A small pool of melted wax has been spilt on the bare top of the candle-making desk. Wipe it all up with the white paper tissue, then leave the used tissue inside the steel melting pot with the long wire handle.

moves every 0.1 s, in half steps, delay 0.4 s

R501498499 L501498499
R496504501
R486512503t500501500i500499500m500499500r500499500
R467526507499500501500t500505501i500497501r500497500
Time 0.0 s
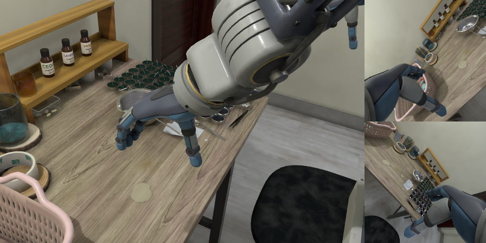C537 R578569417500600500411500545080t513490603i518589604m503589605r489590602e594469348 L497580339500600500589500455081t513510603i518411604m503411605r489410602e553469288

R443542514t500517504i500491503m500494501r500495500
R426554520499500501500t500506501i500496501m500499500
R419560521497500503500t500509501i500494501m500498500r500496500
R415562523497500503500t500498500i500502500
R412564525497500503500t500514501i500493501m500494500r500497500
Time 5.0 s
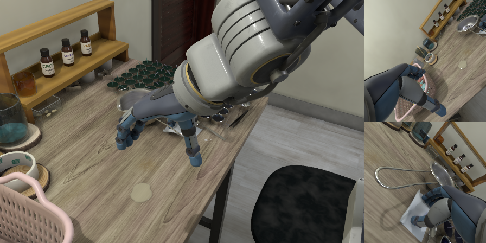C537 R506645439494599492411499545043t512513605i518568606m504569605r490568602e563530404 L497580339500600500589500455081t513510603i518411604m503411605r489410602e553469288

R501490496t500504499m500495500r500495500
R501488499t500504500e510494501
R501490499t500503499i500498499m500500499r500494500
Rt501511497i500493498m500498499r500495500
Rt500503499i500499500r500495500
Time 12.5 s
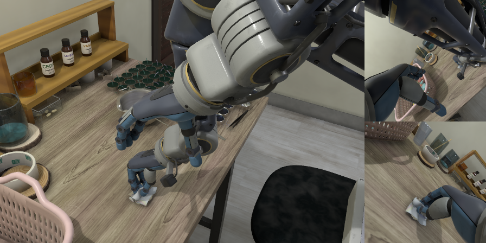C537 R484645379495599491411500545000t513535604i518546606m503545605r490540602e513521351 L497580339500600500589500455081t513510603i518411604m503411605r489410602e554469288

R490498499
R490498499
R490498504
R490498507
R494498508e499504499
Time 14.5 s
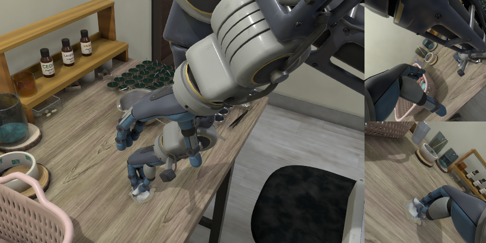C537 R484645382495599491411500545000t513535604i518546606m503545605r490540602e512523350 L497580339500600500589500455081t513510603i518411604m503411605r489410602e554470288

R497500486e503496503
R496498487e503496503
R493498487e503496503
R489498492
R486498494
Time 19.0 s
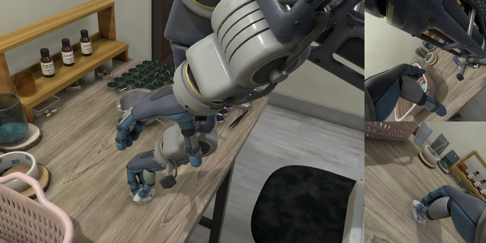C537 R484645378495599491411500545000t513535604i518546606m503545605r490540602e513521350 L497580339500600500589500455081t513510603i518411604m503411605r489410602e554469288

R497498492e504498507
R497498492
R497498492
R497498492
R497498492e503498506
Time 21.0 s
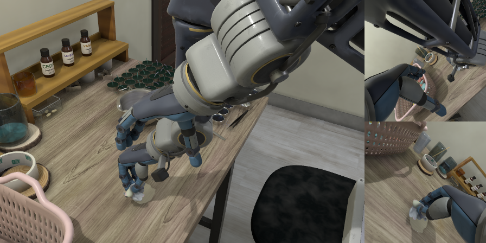C537 R481636374495599491411500545000t513535604i518546606m503545605r490540602e516513346 L497580339500600500589500455081t513510603i518411604m503411605r489410602e554470288

R483526511
R487530510i499492497e490528518
R494526508t501511496e494526523
R501520510e494520514
R504512510e494514503
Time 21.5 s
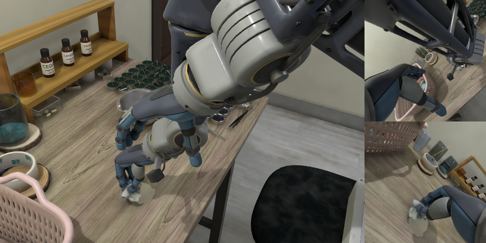C537 R479639375495599491411500545000t513534604i518546606m503545605r490540602e515515347 L497580339500600500589500455081t513510603i518411604m503411605r489410602e554470288

R504502510t501510496e497506500
R506498508e497504497
R508498511e497504497
R507498510e499504501
R507498510e501502507
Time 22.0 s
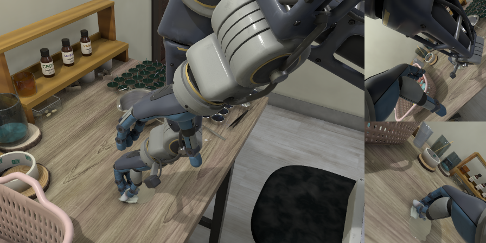C537 R478645378495599491411500545000t513534604i518546606m503545605r490540602e513521350 L497580339500600500589500455081t513510603i518411604m503411605r489410602e554469288

R508498511e501502504
R507498510e499504499
R506498508e496504496
R507496510e497504497
R506498511e499504501
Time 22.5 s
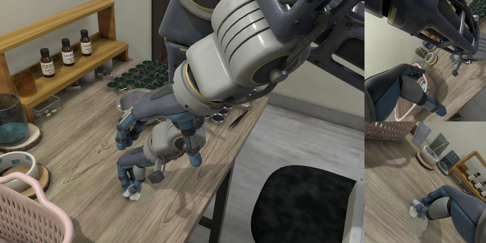C537 R479645381495599491411500545000t513534604i518546606m503545605r490540602e513522351 L497580339500600500589500455081t513510603i518411604m503411605r489410602e554469288

R506498508e501504507
R507498510e500504503
R507498510e499506501
R510498507e499504501
R511500506e499504501
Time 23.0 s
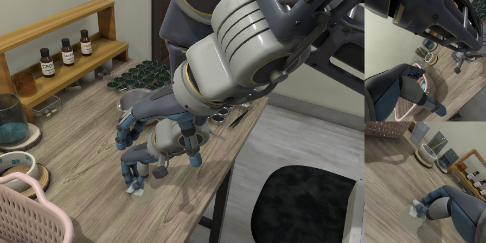C537 R481645384495599491411500545000t513534604i518546606m503545605r490540602e512523351 L497580339500600500589500455081t513510603i518411604m503411605r489410602e554469288

R511500500
R511498494
R510498493
R507498490
R503498489e501496499
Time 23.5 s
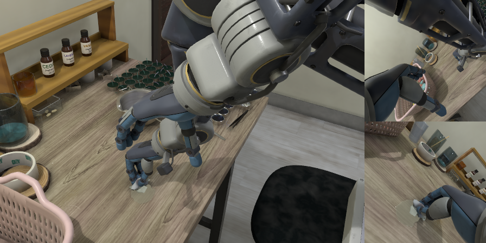C537 R483645386495599491411500545000t513534604i518546606m503545605r490540602e512524351 L497580339500600500589500455081t513510603i518411604m503411605r489410602e554469288

R499498487e504494504
R496498487e504494507
R494496489e504494504
R496498490
R496498487
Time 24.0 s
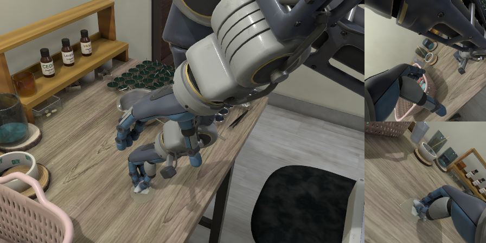C537 R484645384495599491411500545000t513534604i518546606m503545605r490540602e512523350 L497580339500600500589500455081t513510603i518411604m503411605r489410602e554470288

R496498487e500496497
R496496487e503496503
R497498489e500496500
R496498487
R496498487
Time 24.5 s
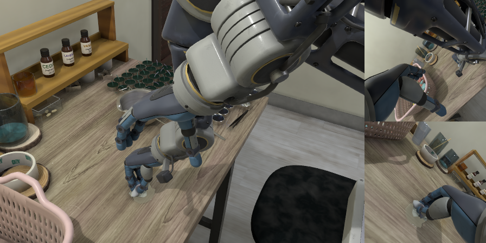C537 R482645381495599491411500545000t513534604i518546606m503545605r490540602e512522350 L497580339500600500589500455081t513510603i518411604m503411605r489410602e554470288

R497498489e503498503
R497498489e506496508
R496498490e504496507
R496496490
R499490490
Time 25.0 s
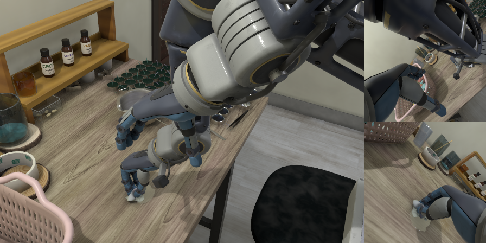C537 R481645378495599491411500545000t513534604i518546606m503545605r490540602e512521349 L497580339500600500589500455081t513510603i518411604m503411605r489410602e554469288

R499476490
R499464493
R500464494
R500468497
R501480499
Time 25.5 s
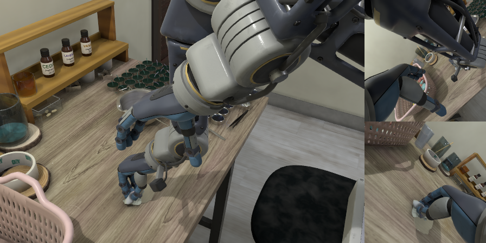C537 R480642375495599491411500545000t513534604i518546606m503545605r490540602e514518349 L497580339500600500589500455081t513510603i518411604m503411605r489410602e554469288

hold
hold
hold
R504508504e492512497
R508518511e487522499
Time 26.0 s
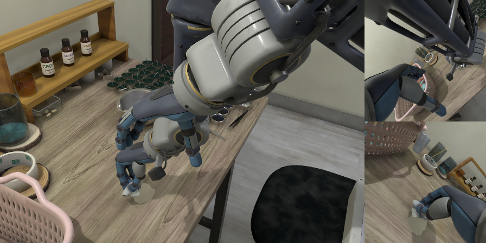C537 R480636375495599491411500545000t513534604i518546606m503545605r490540602e516513347 L497580339500600500589500455081t513510603i518411604m503411605r489410602e554469288

R510526513e487526504
R510528513
R508524511
R507518507e499516518
R504510501
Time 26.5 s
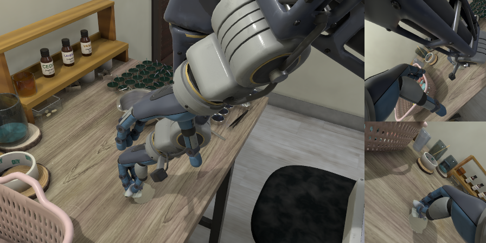C537 R481639376495599491411500545000t513534604i518546606m503545605r490540602e515515347 L497580339500600500589500455081t513510603i518411604m503411605r489410602e554469288

hold
R499498499
R497498503e496504493
R497498503
R497498503
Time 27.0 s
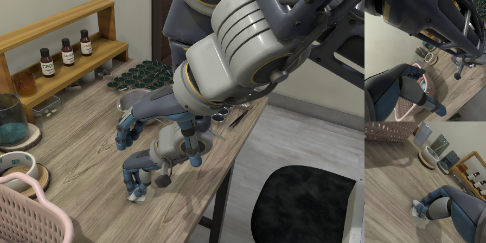C537 R482644378495599491411500545000t513534604i518546606m503545605r490540602e513521350 L497580339500600500589500455081t513510603i518411604m503411605r489410602e554469288

R499498507
R499498507
R500498506
R503500506
R503498506
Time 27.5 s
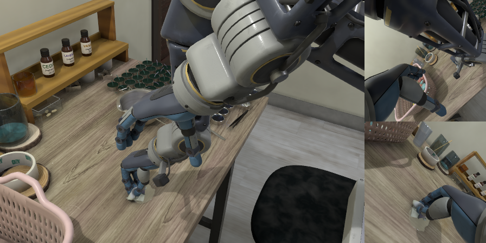C537 R481644379495599491411500545000t513534604i518546606m503545605r490540602e513521350 L497580339500600500589500455081t513510603i518411604m503411605r489410602e554469288

R504498504e497502497
R504496504e497502494
R506498503
R506498503
R507498504
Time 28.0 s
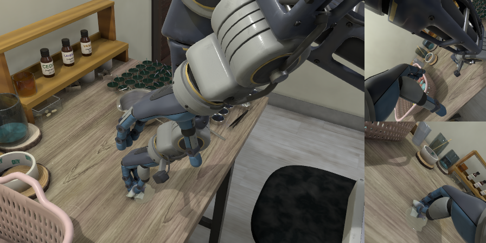C537 R481644381495599491411500545000t513534604i518546606m503545605r490540602e513522351 L497580339500600500589500455081t513510603i518411604m503411605r489410602e554469288

R507498501
R507498501
R507498499
R507498499
R507498499
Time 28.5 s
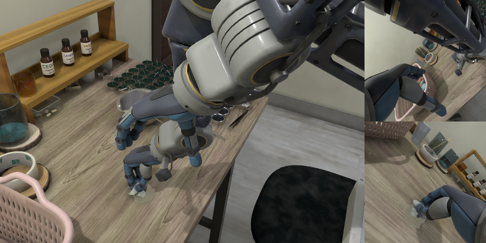C537 R482644382495599491411500545000t513534604i518546606m503545605r490540602e513522351 L497580339500600500589500455081t513510603i518411604m503411605r489410602e554469288

R508498497
R507498496
R506498494
R504498493
R504498493
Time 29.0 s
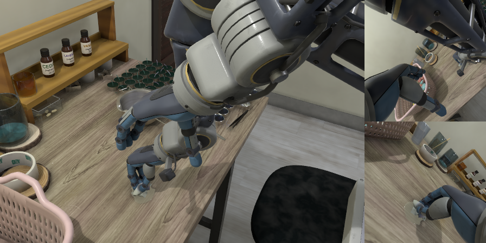C537 R484644382495599491411500545000t513534604i518546606m503545605r490540602e513522351 L497580339500600500589500455081t513510603i518411604m503411605r489410602e554469288

R504498493
R503498494
R501498493e503498506
Re504496510
R500498494
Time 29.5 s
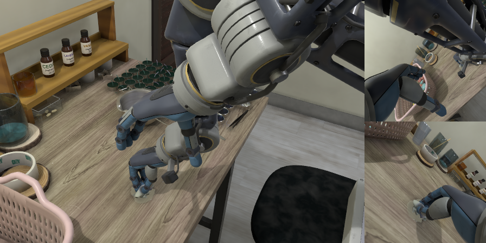C537 R485644381495599491411500545000t513534604i518546606m503545605r490540602e513522350 L497580339500600500589500455081t513510603i518411604m503411605r489410602e554469288

R499498493
R499500493
R499498493
R497498494
R496498496
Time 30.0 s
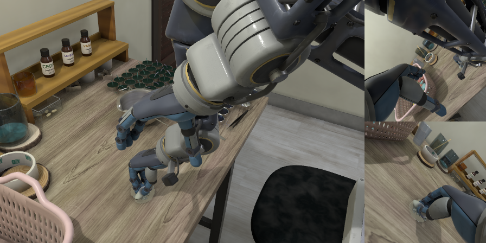C537 R485644379495599491411500545000t513534604i518546606m503545605r490540602e513521351 L497580339500600500589500455081t513510603i518411604m503411605r489410602e554469288

R496498496e503498506
R494498494e506496511
R494498497e504498507
R494496500e501500501
R494496500
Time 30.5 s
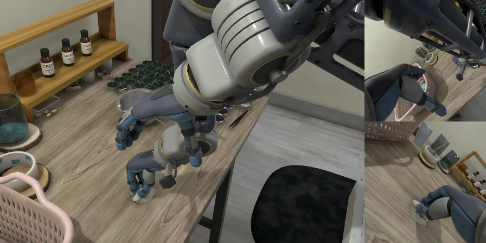C537 R484645378495599491411500545000t513534604i518546606m503545605r490540602e512521349 L497580339500600500589500455081t513510603i518411604m503411605r489410602e554469288

R496498499
R499500499
hold
hold
hold
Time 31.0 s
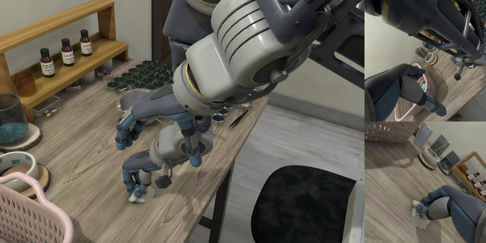C537 R482644378495599491411500545000t513534604i518546606m503545605r490540602e513521350 L497580339500600500589500455081t513510603i518411604m503411605r489410602e554469288

R499496501
R497496503
R497498503
R497498503e496504493
R496498504e496504493
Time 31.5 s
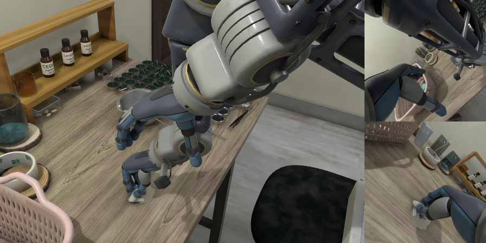C537 R482644378495599491411500545000t513534604i518546606m503545605r490540602e513521350 L497580339500600500589500455081t513510603i518411604m503411605r489410602e554469288

R497498506
R501498507
R501498507
R501500507
R503500506e496506496
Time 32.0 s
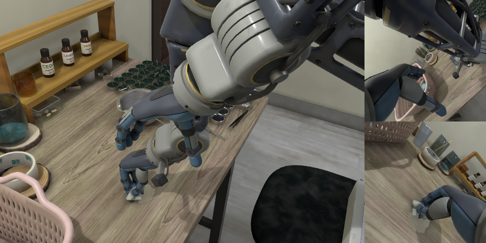C537 R480644379495599491411500545000t513534604i518546606m503545605r490540602e513521350 L497580339500600500589500455081t513510603i518411604m503411605r489410602e554469288

R503498506e496504493
R501498504
R504498504
R507498504
R507498504
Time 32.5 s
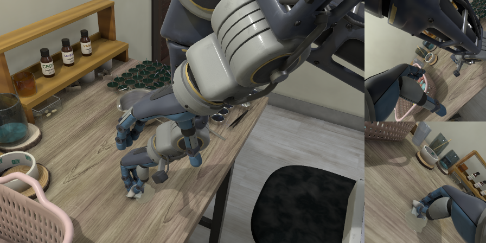C537 R481644381495599491411500545000t513534604i518546606m503545605r490540602e512522350 L497580339500600500589500455081t513510603i518411604m503411605r489410602e554469288

R506498503
R506498503
R508498503e497504497
R508498500e496502493
R507498499e499502499
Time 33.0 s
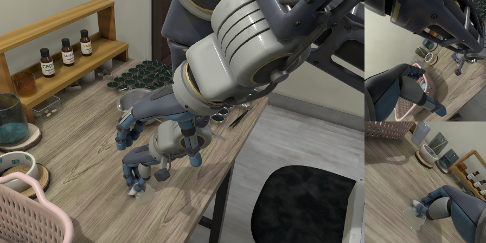C537 R482645382495599491411500545000t513534604i518546606m503545605r490540602e513522351 L497580339500600500589500455081t513510603i518411604m503411605r489410602e554470288

R507498499
R508498497
R510496496
R507496496
R506498494
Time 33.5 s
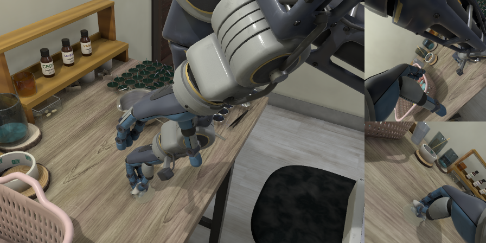C537 R483645383495599491411500545000t513534604i518546606m503545605r490540602e512522350 L497580339500600500589500455081t513510603i518411604m503411605r489410602e554469288

R506500494e503498506
R506500494e504498510
R504498493e501498501
R503496492
R503496492
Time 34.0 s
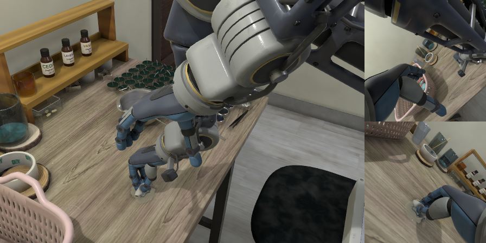C537 R485644382495599491411500545000t513534604i518546606m503545605r490540602e512522350 L497580339500600500589500455081t513510603i518411604m503411605r489410602e554469288

R501498493
R501500493
R500500492
R500498492e504498507
R499498493
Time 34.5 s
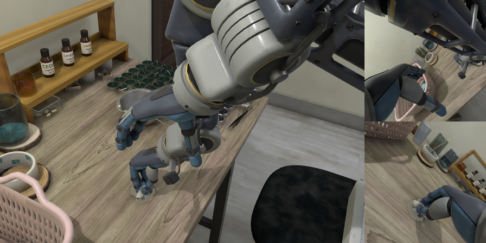C537 R485644380495599491411500545000t513534604i518546606m503545605r490540602e513521350 L497580339500600500589500455081t513510603i518411604m503411605r489410602e554469288

R497498494
R494498494
R494498494
R494496494e501498504
R494496497e504496510
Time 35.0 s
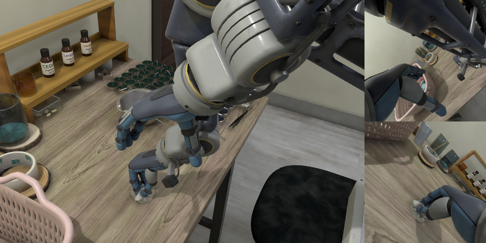C537 R485644378495599491411500545000t513534604i518546606m503545605r490540602e513521350 L497580339500600500589500455081t513510603i518411604m503411605r489410602e554470288

R494498500
R493498499
R493498499
hold
R500500500
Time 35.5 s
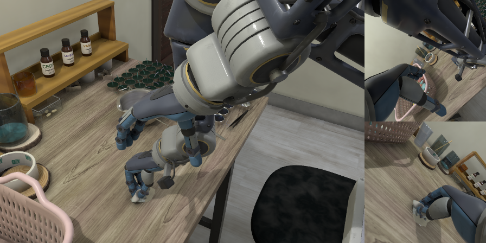C537 R483644378495599491411500545000t513534604i518546606m503545605r490540602e513520350 L497580339500600500589500455081t513510603i518411604m503411605r489410602e554469288

R500498500
R500498500
hold
hold
R506500494
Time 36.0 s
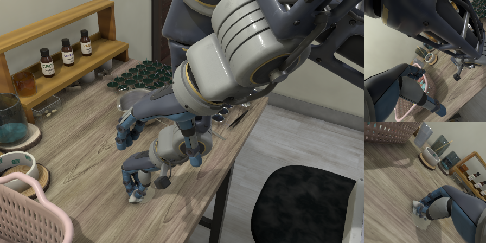C537 R482644378495599491411500545000t513534604i518546606m503545605r490540602e513521350 L497580339500600500589500455081t513510603i518411604m503411605r489410602e554469288

R510500490
R513500490
R513500493
R511500500
R511498508
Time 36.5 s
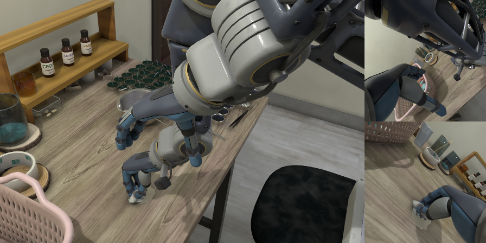C537 R482645377495599491411500545000t513534604i518546606m503545605r490540602e513521349 L497580339500600500589500455081t513510603i518411604m503411605r489410602e554469288

R510498513
R510498513
R510498513e499504501
R510498513e496506496
R507498513e496508496
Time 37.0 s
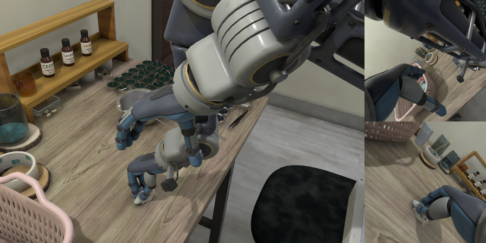C537 R485645377495599491411500545000t513534604i518546606m503545605r490540602e513521350 L497580339500600500589500455081t513510603i518411604m503411605r489410602e554469288

R506498514e499506499
R500498514e500504503
R494496514
R490498510
R487498504
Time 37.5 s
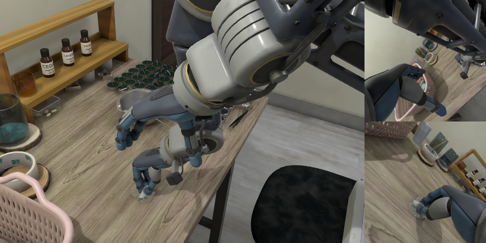C537 R487645381495599491411500545000t513534604i518546606m503545605r490540602e512522350 L497580339500600500589500455081t513510603i518411604m503411605r489410602e554470288

R487498496
R490498487e501496501
R493498484
R494496486
R494498483
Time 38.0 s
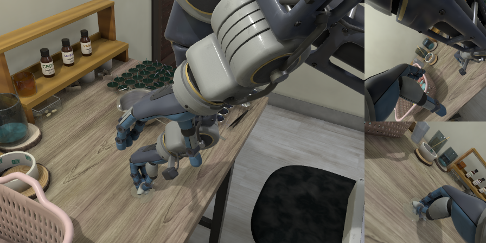C537 R485645384495599491411500545000t513534604i518546606m503545605r490540602e513523351 L497580339500600500589500455081t513510603i518411604m503411605r489410602e554470288

R493498484e501496499
R493498487e506496508
R492498492e504498510
R490500501e500502503
R490500507e496506496
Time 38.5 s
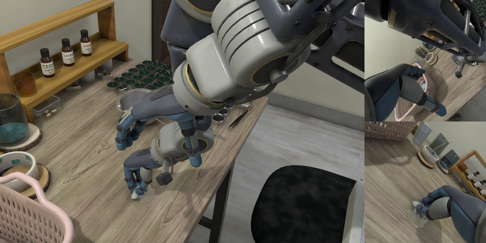C537 R482645380495599491411500545000t513534604i518546606m503545605r490540602e512522349 L497580339500600500589500455081t513510603i518411604m503411605r489410602e554469288

R496498510e496506496
R500498514e497504500
R504498516e500506506
R507498516
R507498516
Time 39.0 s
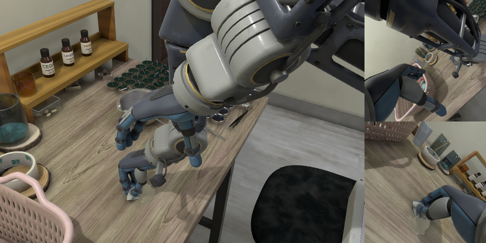C537 R479645379495599491411500545000t513534604i518546606m503545605r490540602e513522350 L497580339500600500589500455081t513510603i518411604m503411605r489410602e554470288

R507498513e499504501
R511498506
R514498497
R513498490
R508498486e501496501
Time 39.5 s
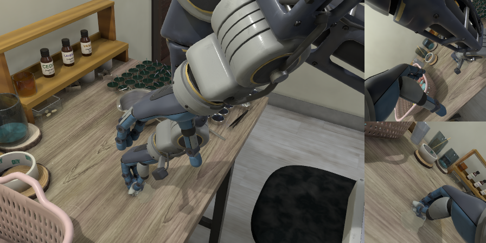C537 R481645384495599491411500545000t513534604i518546606m503545605r490540602e513523351 L497580339500600500589500455081t513510603i518411604m503411605r489410602e554469288

R504498484e503494503
R501498484
R497496483
R496496484e503494500
R496496484e504494504
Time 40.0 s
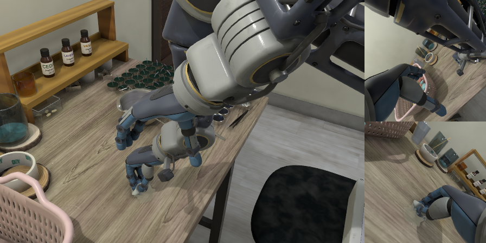C537 R483645382495599491411500545000t513534604i518546606m503545605r490540602e512523351 L497580339500600500589500455081t513510603i518411604m503411605r489410602e554469288

R497498486e503496503
R499498490
hold
hold
hold
